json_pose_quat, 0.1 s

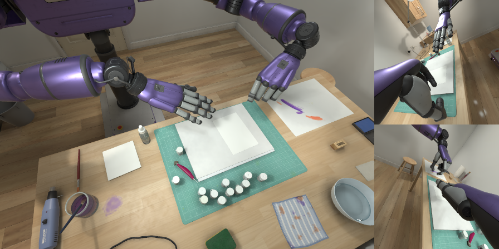R 681 278 828, 1 15 -99, 42 90 14, 54, tips 97 182 130, 48 255 166, 8 269 179, -31 254 171, -69 210 155. L 744 701 833, 2 -17 -99, -45 88 -16, 29, tips 29 -43 198, 28 -120 200, 11 -76 130, -17 -70 115, -38 -68 104. Camera 1176 149 1507, -50 19 -84, 35 93 1
{"right": {"position": [0.681, 0.278, 0.828], "rotation": [0.014, -0.214, -0.974, -0.076], "gripper": 0.054, "thumb": [0.097, 0.182, 0.130], "index": [0.048, 0.255, 0.166], "middle": [0.008, 0.269, 0.179], "ring": [-0.031, 0.254, 0.171], "little": [-0.069, 0.210, 0.155]}, "left": {"position": [0.744, 0.701, 0.833], "rotation": [0.007, 0.229, -0.970, 0.085], "gripper": 0.029, "thumb": [0.029, -0.043, 0.198], "index": [0.028, -0.120, 0.200], "middle": [0.011, -0.076, 0.130], "ring": [-0.017, -0.070, 0.115], "little": [-0.038, -0.068, 0.104]}}

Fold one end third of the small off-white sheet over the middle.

{"right": {"position": [0.682, 0.277, 0.828], "rotation": [0.012, -0.216, -0.973, -0.085], "index": [0.047, 0.255, 0.166], "middle": [0.008, 0.268, 0.179], "little": [-0.070, 0.215, 0.149]}, "left": {"position": [0.744, 0.702, 0.832], "rotation": [0.010, 0.231, -0.970, 0.075], "gripper": 0.028, "thumb": [0.028, -0.044, 0.198], "ring": [-0.018, -0.070, 0.115], "little": [-0.037, -0.068, 0.104]}}
